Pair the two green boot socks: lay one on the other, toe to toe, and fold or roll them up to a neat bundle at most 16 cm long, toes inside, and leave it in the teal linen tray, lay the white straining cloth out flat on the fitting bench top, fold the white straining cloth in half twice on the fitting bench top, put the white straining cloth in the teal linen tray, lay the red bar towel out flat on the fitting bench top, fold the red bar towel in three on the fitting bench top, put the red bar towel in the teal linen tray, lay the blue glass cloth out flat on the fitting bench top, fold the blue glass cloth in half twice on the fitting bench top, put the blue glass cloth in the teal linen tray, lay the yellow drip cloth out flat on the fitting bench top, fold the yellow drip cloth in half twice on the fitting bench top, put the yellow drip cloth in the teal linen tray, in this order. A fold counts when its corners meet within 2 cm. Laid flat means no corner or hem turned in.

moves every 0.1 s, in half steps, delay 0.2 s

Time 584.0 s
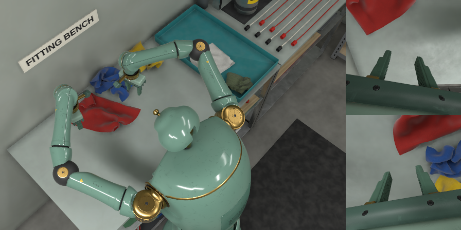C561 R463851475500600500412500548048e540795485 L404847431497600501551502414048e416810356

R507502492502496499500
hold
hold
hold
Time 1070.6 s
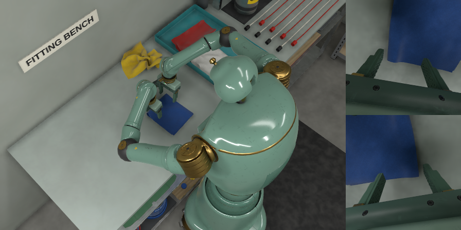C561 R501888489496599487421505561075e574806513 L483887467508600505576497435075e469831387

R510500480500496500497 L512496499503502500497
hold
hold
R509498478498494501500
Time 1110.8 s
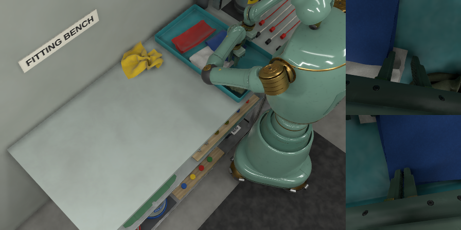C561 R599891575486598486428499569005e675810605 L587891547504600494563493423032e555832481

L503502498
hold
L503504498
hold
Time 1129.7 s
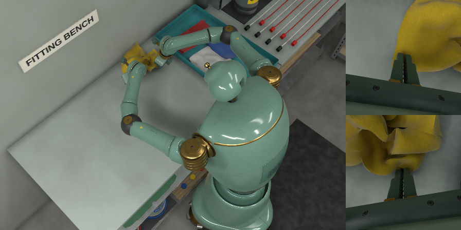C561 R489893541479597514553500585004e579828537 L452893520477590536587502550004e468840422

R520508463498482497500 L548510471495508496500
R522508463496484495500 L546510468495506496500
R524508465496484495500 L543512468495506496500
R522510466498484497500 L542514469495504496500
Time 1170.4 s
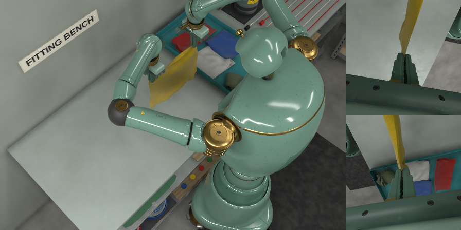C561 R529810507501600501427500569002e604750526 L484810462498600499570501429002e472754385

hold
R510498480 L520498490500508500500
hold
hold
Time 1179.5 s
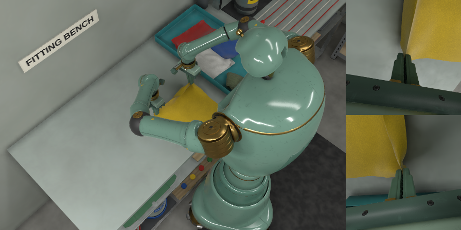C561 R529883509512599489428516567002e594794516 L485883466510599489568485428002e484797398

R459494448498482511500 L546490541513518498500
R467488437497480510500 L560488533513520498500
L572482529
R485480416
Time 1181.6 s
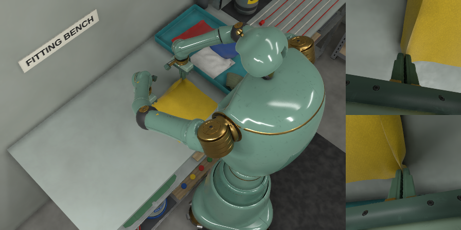C561 R520887518508600495427509568002e587797510 L476886473505600493570492429002e489798406

R489496423501484514500 L574492519517516502500
R495498424501486514500e468514464 L576496515517516502500e536512538
R502500423498486511500 L577496509514514499500
R504498422496486508500 L580494507
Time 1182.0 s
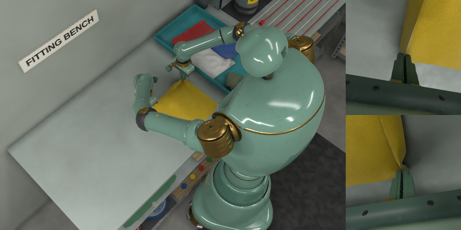C561 R520889518502600499428502569002e589798511 L475889473499600497570498429002e489799404

R507498420 L580496503
R503494425 L578492504507514492500
R503492428 L576488505
L573486507
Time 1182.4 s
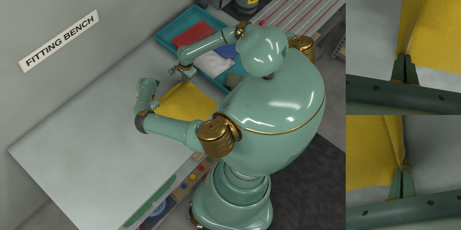C561 R522892517498600502428497569002e592798512 L476892472496600501570503429002e488800402

hold
L570482513
hold
hold
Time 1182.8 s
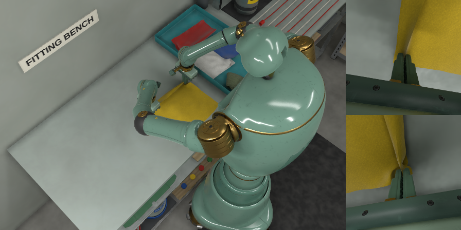C561 R523893516498600502428498569002e592798513 L477893471496600501570503429002e488800401

hold
hold
R497488432
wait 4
L570484513
R495488434
L570484513
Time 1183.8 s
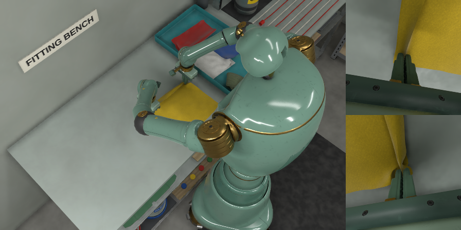C561 R523893516498600502428498569002e592798512 L477893471496600501570503429002e488800401

R494488432494488505514 L568484514505514494515
R491486434494488505507 L569482518507514492507
R489486436492486503512 L568480521507514492509
R489484436 L568480521
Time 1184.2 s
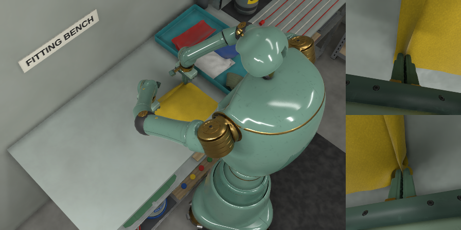C561 R523893516498600502428497569002e592798512 L477893471496600501570504429005e488801401

R487484432492486503507 L571478521507514492506
R485482431 L572478523
R485482426491486504506 L572478523506516491506
R485484426 L575478523
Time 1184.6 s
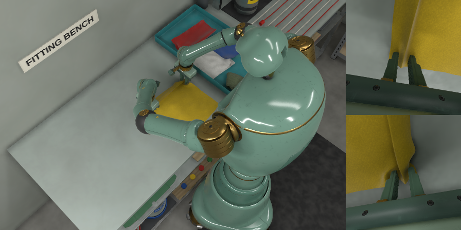C561 R521894517499600502428497569020e591799511 L476893473496600501571504429020e489801402

R485486424491484504506 L579478525508516491506
R484484422492484506500 L582476526
R481484419490484507506 L583476527508518491506
R480484417 L583476530
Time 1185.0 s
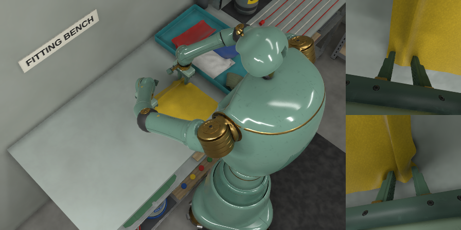C561 R520894519499600502428498569032e589799510 L474893474496600501571503429032e490801404

R481484414489484506505 L586474531507516490506
R479482413 L588474531509516488500
L590474530
R483482408
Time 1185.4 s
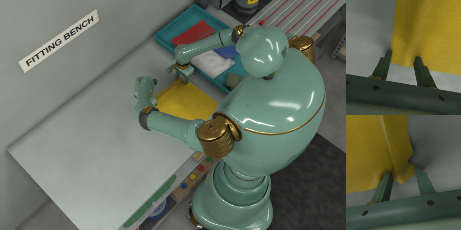C561 R519894520499600501428498569044e588799508 L473893475496600501570503429044e492801406

hold
L598472527
hold
R486474405 L598466527
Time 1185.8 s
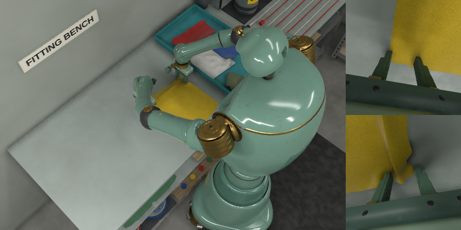C561 R518894521499600501428499569044e587800508 L472893476497600501571503429044e492801407

R487462407492482506500 L595454523508518491500
R488446411492482506504 L593436520508520491504
R496430415492482503500 L592420513506520491500
R503420415 L591412504
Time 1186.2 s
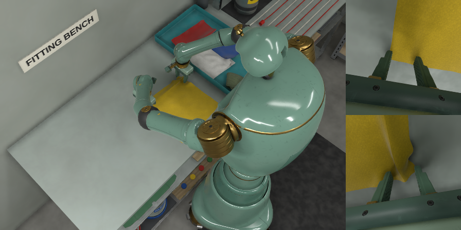C561 R518891521499600502428498569043e588799509 L472891476496600500571503429045e491800406

R513416418491482502500 L588410494504518492500
R523412420493484500500 L582412483502514493500
R530410420494488499500 L578414474501512494500
R534416422494488499504 L573418467500514493504
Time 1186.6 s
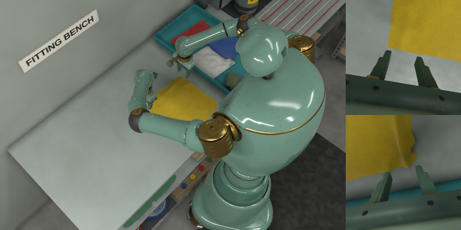C561 R521877519500600502427499569047e593792516 L474876473497600500570502429048e483793400

R539418428494488499500e489468506 L568420464500514493500
R542420433496488498500 L566422465501512494506
R543422438496490498500 L563424467499510496500
R544424439496492498505 L559424465499510496503
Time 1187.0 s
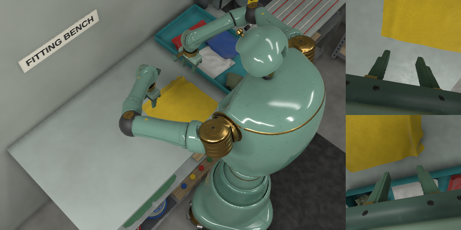C561 R527861513500600501428499570051e600781523 L479860466498600499571501430054e476785391

R545424446 L555422463
R543428450498492497500 L550424463499508498500
R537438452 L548432464
R529450458499494498503 L544446469499506498503
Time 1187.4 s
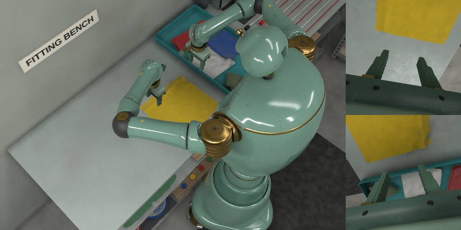C561 R535845507500600500428500569056e606771528 L485844460499600499571500429057e472775385

R523462468499496498500 L536462475
R518474474 L528476481
L520490487
L517498492
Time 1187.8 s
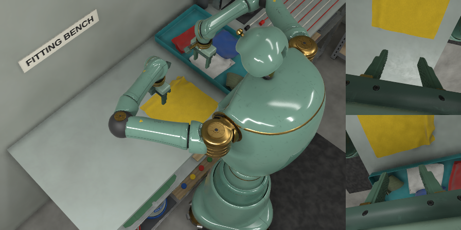C561 R540835502501600500427500569059e610764529 L490834455499600499570500429060e471768382

hold
R506500488
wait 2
L512502493
hold
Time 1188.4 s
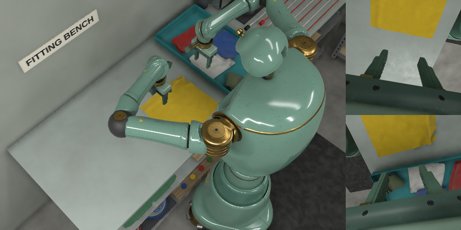C561 R540834502501600500427501568059e610763529 L491833454499600498570500429060e471767381

hold
hold
R506506491 L514504495
R504518492e468536494 L514516495500502500500e505526534
R502532493e468552497 L512532493e502542536
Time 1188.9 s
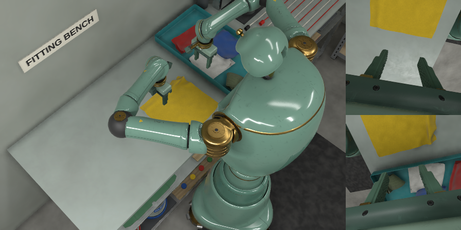C561 R540834502501600500427501568059e610763529 L491834454499600499570500429060e471767381

R502546496e466566498 L508546497e501558534
R502554496502500499500e466570498 L506554498e501566534
R502550493e467568500 L506550495e501564534
R502540493e467562500 L504540495500500500500e500558533
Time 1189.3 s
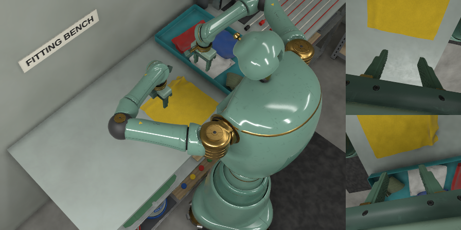C561 R540842502501600499427501568059e609769530 L492842454499600498570499429060e470772382

R502540496500500500500e470560500 L503540498e500558533
R502538496e470558500 L503538498e498556534
R502540496e470558503 L503540498e497556532
R501542494e470560503 L503542498e497558532
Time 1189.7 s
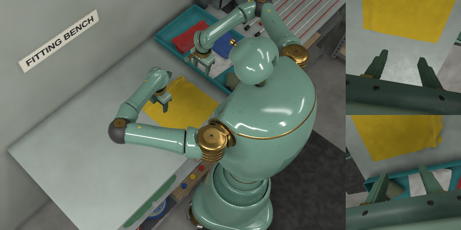C561 R540852502502600499427502569059e608780532 L491852454500600498570499429060e468782383

R501542494e470560503 L503540498e497558532
R502532496e472554503 L503532498e496552531
R502520496e474544502 L503520498e496542528
R502506496 L503506498501498502500
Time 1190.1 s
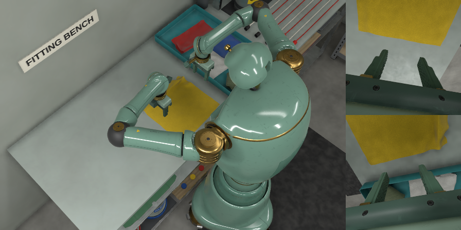C561 R540860502502600499427502568059e607789534 L491860454500600498570499428060e466791384

R502500496501500502500
hold
hold
hold
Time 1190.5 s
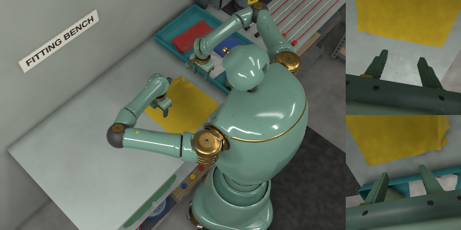C561 R540861502501600500427501568059e607792535 L491861454499600499570500429060e465793384

R491506502502500499497 L503510498
R480512510 L504518499
R470518520500500500497 L506526501
R463524528500500500497 L507530502500500503500
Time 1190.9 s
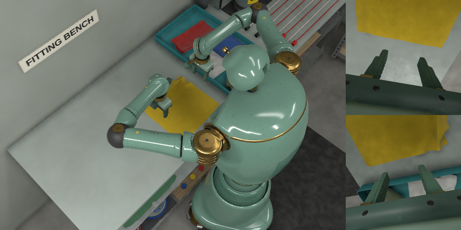C561 R539862503501600500427501568056e606792535 L492863454499600499570500429060e465794384

R458530531503500500497 L508534504
R454534529503498500497 L510538503501500502500
R455536526501498502497 L507536500
R458540524501498502497 L506534498501502502500
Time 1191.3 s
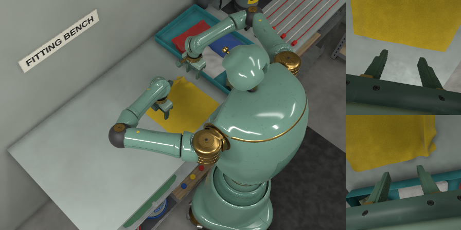C561 R530868510502600500427501568050e602796533 L492869455498600499570500429060e465798386

R461544522501496502497 L507532500
R460548517500494503497 L509532498501500502500
R467546510500494503497 L509528498
R475542504500492503497 L509524498
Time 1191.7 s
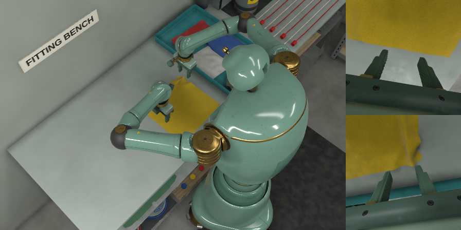C561 R520877518502600500426501568044e595802530 L493876456498600499570501429060e466803387

R482534493500492503497 L507518500
R487524480500492503497 L506514498
R494510472500490503497
R499498466498490504497
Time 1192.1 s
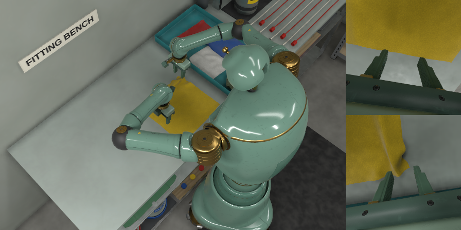C561 R515886523502600500427501568038e590808526 L494881456498600500570501429060e467806388

R501492462498488504497
R502492459500488503497
R500492457498488501497
R500494457498488501497
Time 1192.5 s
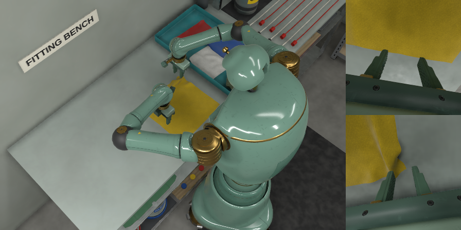C561 R514888525501600500427500569032e589810526 L494881456498600500570501429060e467806388

R502494459497488502497
R503492458497488502497
R502492459497488502497
R500492457498486501497
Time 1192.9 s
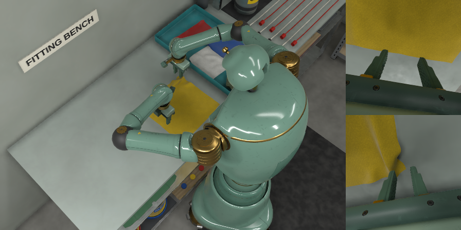C561 R514888525501600501428500569026e589810526 L494881456498600500570501429060e467806388

R502492456498486501497
R502492456497488502497
R502494459497488502497
R502494459498488501497
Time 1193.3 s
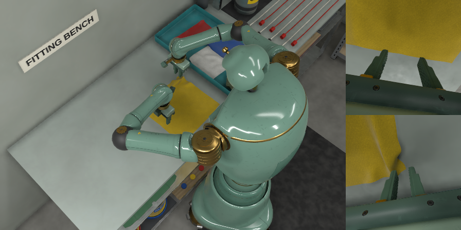C561 R514888525501600501427500569020e589810526 L494881456498600500570502429060e467806388

R500492457498488501497
R500492457497488502497
R502492456497488502497
R503492458497488502497
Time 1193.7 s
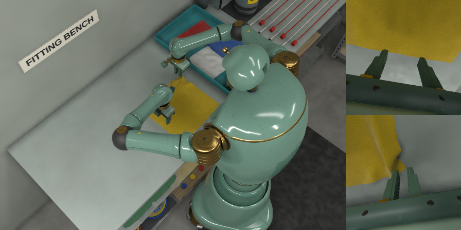C561 R514888525501600501428500569014e589810526 L494881456498600500570502429060e467806388

R502492459498486501497
R502494459498486501497
hold
R502494456497488502497
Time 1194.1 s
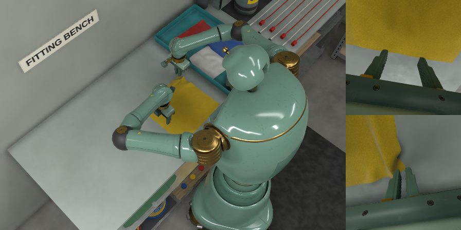C561 R514888525501600501427500569007e589810526 L494881456498600500570502429060e467806388

R502494456
R503498458497488502506
R505502456
R505504456
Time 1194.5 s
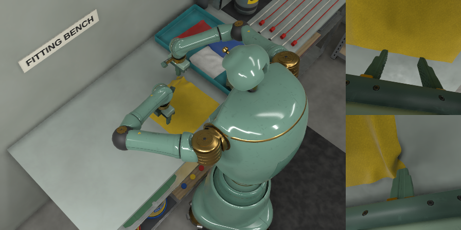C561 R514888525501600501427500569000e589810526 L494881456498600500570502429060e467806388

R504506455
R504508455
R503504458498488504500
R502500459
